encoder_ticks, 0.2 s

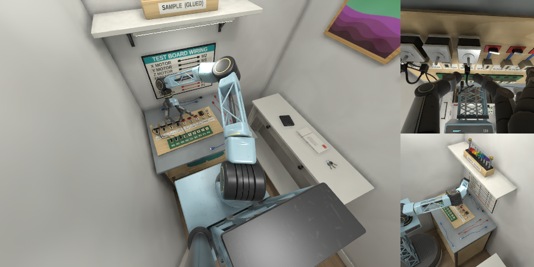R joints 24 76 60 82 134 -90 -48, 667 111 82, -58 -3 -82, 3 -100 2, 24, tips 0 -25 176, 30 124 157, 0 22 178, -30 124 157. Torso joints 613. Base. Camera 5 177 900, 50 -20 -84, -37 -93 0
2326,2914,2730,2981,3576,1028,1499,24,0,-25,176,30,124,157,0,22,178,-30,124,157,613,0,0,2048

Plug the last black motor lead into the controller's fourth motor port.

2322,2898,2742,2961,3590,999,1492,25,0,-26,176,30,124,157,0,23,178,-30,124,157,613,0,0,2048
